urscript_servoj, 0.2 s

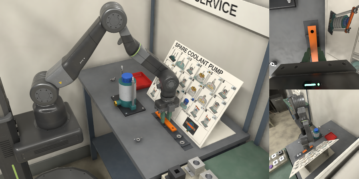R joints 17 53 80 0 48 73, 560 -222 23, 0 0 -100, 100 0 0, 23. Torso joints 466. Base. Camera -43 -1059 873, 38 74 -55, 89 -46 0
servoj([0.2989, 0.9166, 1.3968, 0.0005, 0.8304, 1.2748])
rq_move(201)
set_torso([0.466])
set_base([0.000, 0.000, 0.0000])

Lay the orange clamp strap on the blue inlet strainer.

servoj([0.2968, 0.9142, 1.4032, -0.0012, 0.8187, 1.2782])
rq_move(254)
